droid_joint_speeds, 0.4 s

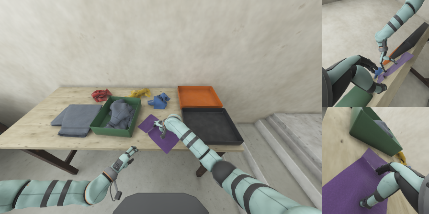R joints 37 7 -32 76 45 -70 17, 518 11 812, 2 1 -100, 75 67 2, 81, tips 13 -6 103, 18 89 104, 4 89 105. L joints 29 64 -89 124 -57 -62 136, 337 139 861, 60 -38 -71, -60 37 -71, 44, tips 13 -11 105, 18 -67 106, 3 -68 105. Torso joints 293. Base. Head 0 40. Camera 114 1 1428, 71 0 -70, 0 -100 0

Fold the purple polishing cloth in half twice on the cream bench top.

[-0.06, -0.10, 0.05, 0.04, -0.37, -0.06, 0.44, 0.00, -0.001, -0.009, 0.002, 0.000, 0.000, 0.000, 0.000, 0.000, 0.000, 0.00, 0.00, 0.00, 0.00, 0.00, 0.00, 0.00, 0.46, 0.000, 0.000, 0.000, 0.000, 0.000, 0.000, 0.000, 0.000, 0.000, 0.000, 0.000, 0.000, 0.000, 0.00, 0.00]
